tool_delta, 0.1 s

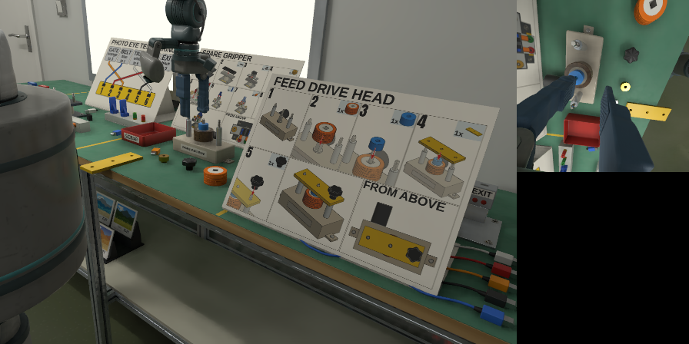R -176 235 994, 0 100 0, -68 0 -73, 44. Base. Camera 364, 2 37 93, 100 -6 0

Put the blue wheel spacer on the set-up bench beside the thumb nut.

R506472509500500488500 B500500500
